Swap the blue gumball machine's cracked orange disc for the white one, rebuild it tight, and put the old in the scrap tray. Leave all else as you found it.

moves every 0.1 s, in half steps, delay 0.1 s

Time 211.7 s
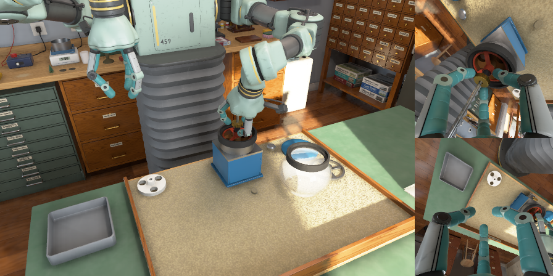C534 R454567400500600500593500537036t500474647i522513647m478513647e390524425 L518610431492588547514547413038t500527646i524487647m477487646e564554462

L490496507499616499500
L491496508500618500500
L491498508500618500500e454458487
L493498510500616500500
L494498511500616500500
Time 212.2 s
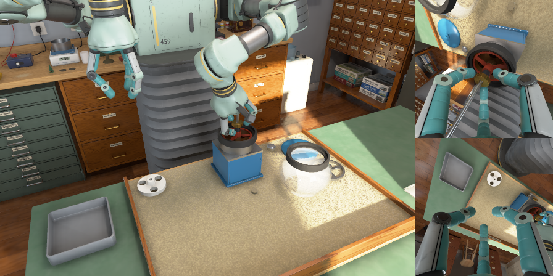C534 R453567400500600500593500537036t500474647i522513647m478513647e390524425 L517610431527588538449547428038t500527646i524487647m477487646e551542457

L496496513500616500500
L497496514500616500500
L500496514500616500500
L500496514500614500500e521470513
L503498514500614500500
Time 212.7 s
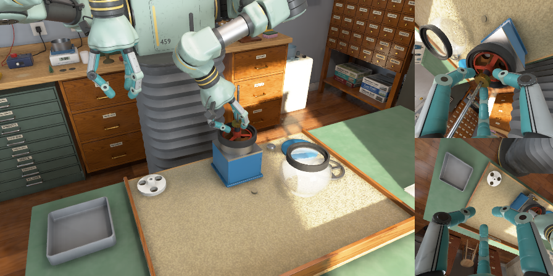C534 R454567400500600500593500537036t500474647i522513647m478513647e390524425 L517610432546588508413547485038t500527646i524487647m477487646e549534457

L503498514500614500500
L505498514500616500500
L507498513500616500500
L508498511500616500500
L507496510500614500500
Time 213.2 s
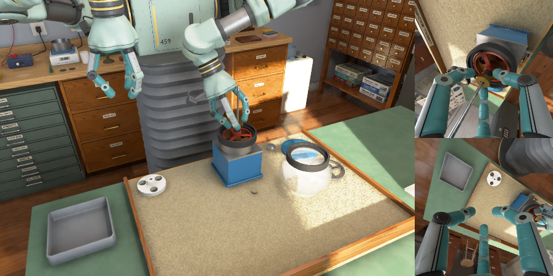C534 R454567400500600500593500537036t500474647i522513647m478513647e390524425 L518610433539588473427547550038t500527646i524487647m477487646e557528462

L508498509500614500500e592496555
L510498507500614500500
L511498506501616501500
L513498504500610500500
L510496504499582501500
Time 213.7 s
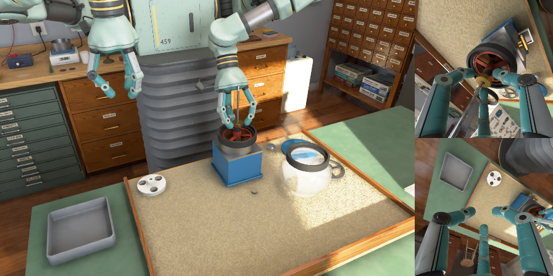C534 R454567400500600500593500537036t500474647i522513647m478513647e390524425 L518610433510588454483547587038t500527646i524487647m477487646e574525472

hold
L500496503499520501500
hold
hold
hold
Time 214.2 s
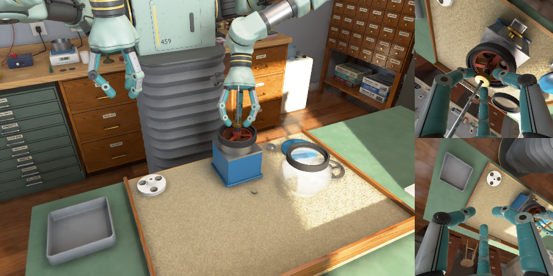C534 R454567400500600500593500537036t500474647i522513647m478513647e390524425 L519610434492588453514547587038t500527646i524487647m477487646e583526480

Lt500496500i496502499m503502500
L501498504500498500500t500489500i489506500m510506500
Lt500488500i489506500
L499498504500490500500t500494500i495503500m505503500
L494498503500462500500t500499498i495503496m505502497
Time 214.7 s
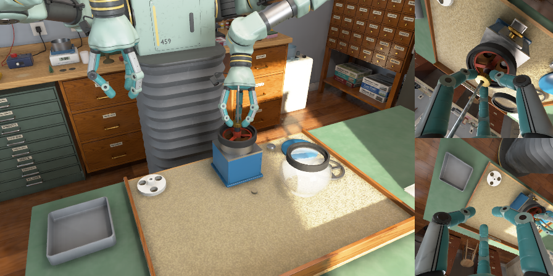C534 R454567400500600500593500537036t500474647i522513647m478513647e390524425 L519610434492588453514547587026t500519647i519489648m481489647e583526480

L491500503500430500500t500494495i488507491m511506492
L489498500500404500500t500489493i482510488m517510489
L487496501500390500500i483508490m515510490
L487494501500384500500i484507492m515509492
L487494501500384500500
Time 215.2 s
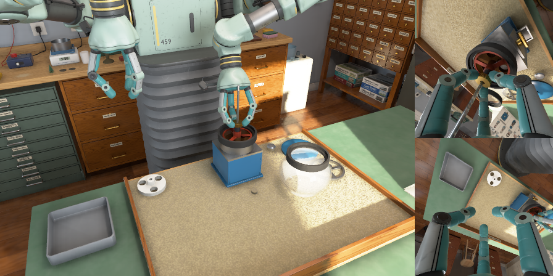C534 R454568399500600500593500537036t500474647i522513647m478513647e390524425 L519610433512588455477547585023t500519645i518491645m483490645e573526471

L487494498500384500500
L489492494499384499500
L489492494499382499500
L492492494499382499500
L493494493499382501500
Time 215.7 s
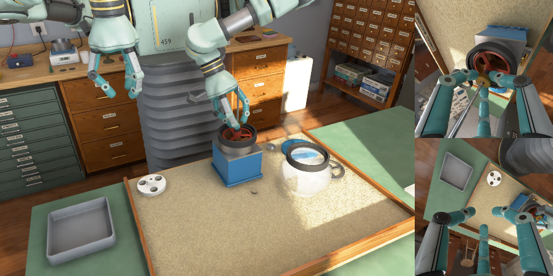C534 R454567400500600500593500537036t500474647i522513647m478513647e390524425 L518610433541588477424547545023t500519645i518491645m482491645e556528461

L494494491499384501500e466538480
L496494490499384501500e479544484
L497492489499384501500
L499492490499382501500
L502494490499382499500
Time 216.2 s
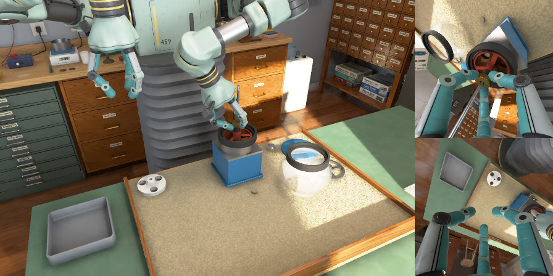C534 R454567400500600500593500537036t500474647i522513647m478513647e390524425 L518610433546588512414547479023t500518645i518490645m482490646e550535457

L504494490499384499500
L506494492499384499500
L509494492499384501500
L510494493499382501500e548558515
L510494496499382501500t500491496i483507492
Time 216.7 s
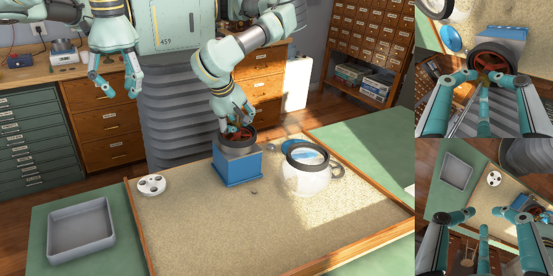C534 R454567400500600500593500537036t500474647i522513647m478513647e390524425 L518610432525588540454547425023t500518645i518490646m482490646e552543457

L511494497500382500500
L513494499500382500500
L511494500500382500500
L513494502500382500500
L511492503500382500500
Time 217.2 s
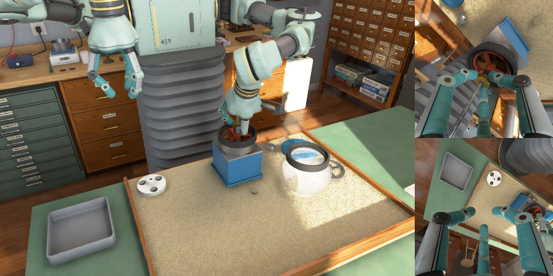C534 R454567400500600500593500537036t500474647i522513647m478513647e390524425 L518610432489588546519547414023t500518645i518490646m483490646e565556463

L511492506500382500500e570592566
L511492506500382500500m516508491
L510494507500382500500
L508494509500382500500
L507494510499382501500
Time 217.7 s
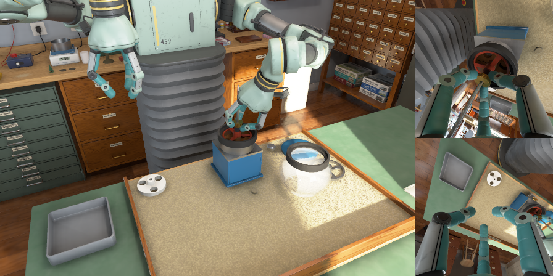C534 R454567400500600500593500537036t500474647i522513647m478513647e390524425 L519610432461588526574547452023t500518645i518490646m483490645e579573475

L505494511499382501500
L504494513499382501500e513582562
L501494513500382500500e502576551
L500494514500382500500i482506491m516507492
L498494513501388501500
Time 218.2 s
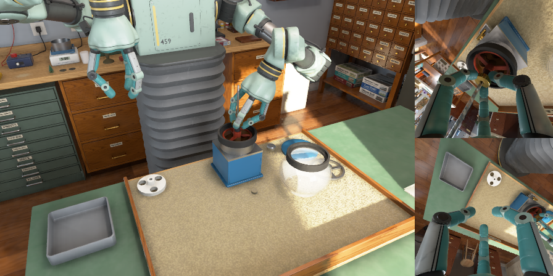C534 R454567400500600500593500537036t500474647i522513647m478513647e390524425 L519610432454588490587547518023t500518645i518490646m483490645e584590489

L498492510500418503500
L500492508500452503500
hold
hold
L501494504500498500500
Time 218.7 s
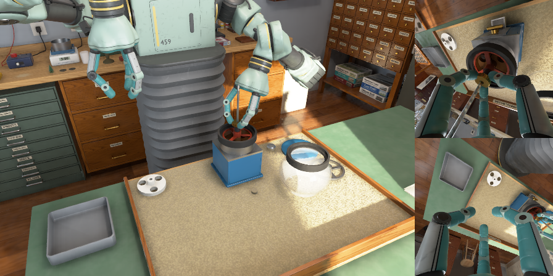C534 R454567399500600500593500537036t500474647i522513647m478513647e390524425 L519610433464588469566547558023t500518645i518490646m483490646e582596492

hold
hold
L501494504500502500500t500494497i486505494m512505494
L501494504500508500500t500498499i495502498m504502498
L504494501500538500500t500501500i501500500m499500500
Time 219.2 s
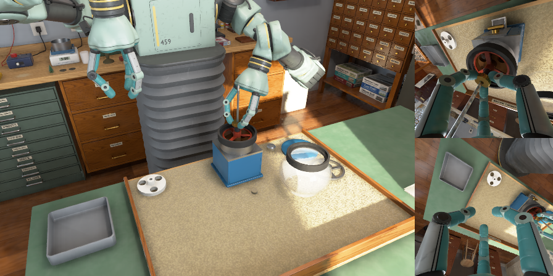C534 R454567400500600500593500537036t500474647i522513647m478513647e390524425 L519610433465588468565547559024t500518645i518490646m483490646e582597492

L504494499500572500500t500502500i502499500m499499500
L506496494500598500500t500503500i503499500m498498500
L504496493500610500500t500504500i503499500m498498500
L503498492500614500500t500503500m499498500
L500496492499616501500i501499500
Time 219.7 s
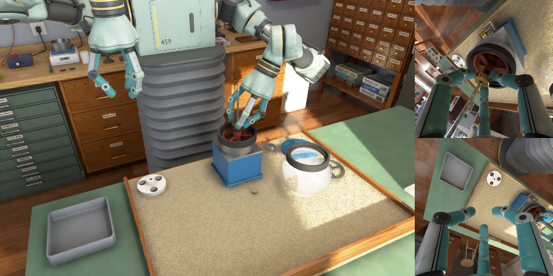C534 R454567400500600500593500537036t500474647i522513647m478513647e390524425 L520609433454588490586547520032t500523645i522488647m479488646e584591490

L497496491499616501500t500502500m499499500
L496494493499616501500t500503501m498499500
L496494493499616501500
L494496494500616500500t500502501
L494496494500616500500i501499500e431406422
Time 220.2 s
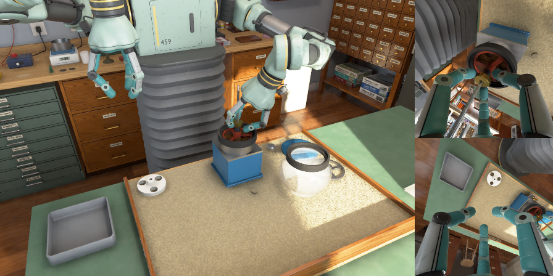C534 R454567400500600500593500537036t500474647i522513647m478513647e390524425 L519609432460588525575547454036t500526646i523487647m477487646e581574477

L493496496500616500500e422412428
L492496497499616501500
L490496498499616501500
L492496500497616500500
L490496501497618500500
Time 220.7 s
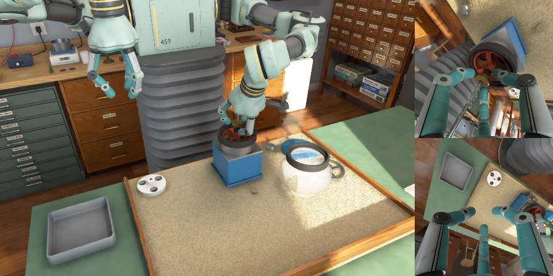C534 R454567400500600500593500537036t500474647i522513647m478513647e390524425 L518609431488588546521547415038t500527646i524486647m477487646e567557464

L490496504499618499500
L491496506500618500500
L493498507500616500500
L493498507500616500500e454456487
L493498510500616500500e465458492
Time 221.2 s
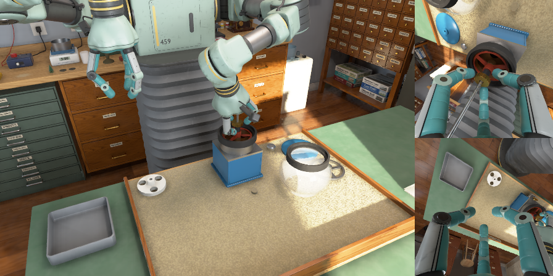C534 R453567400500600500593500537036t500474647i522513647m478513647e390524425 L517609431524588540455547424038t500527646i524486647m477487646e553544458

L494498511500616500500e473462495
L496496513500616500500e487462501
L496496513500616500500e497462506
L498496513500616500500e510462510
L500496514500614500500e518466513
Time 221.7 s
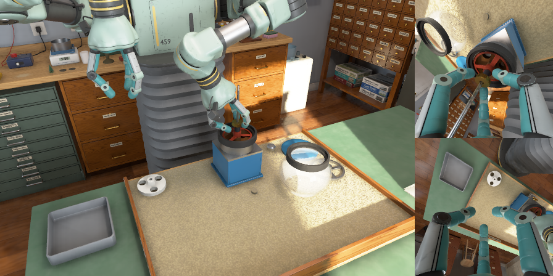C534 R454567400500600500593500537036t500474647i522513647m478513647e390524425 L517609432545588512415547478038t500527646i524486647m477487646e549536457

L503498514500614500500e531468517
L503498514500614500500e541472522
L504498513500616500500
L507498513500616500500
L507498513500616500500
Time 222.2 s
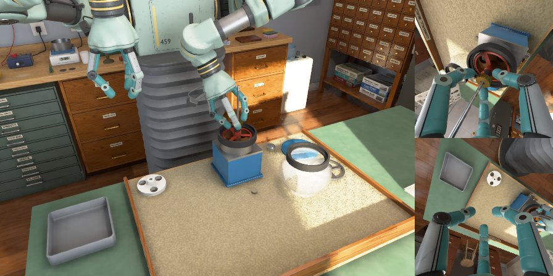C534 R454567400500600500593500537036t500474647i522513647m478513647e390524425 L517609433541588477424547544038t500527646i524486647m477487646e555529461

L508498511500614500500
L510498510500614500500
L511496509500614500500
L511498506500616500500
L511498506500610500500
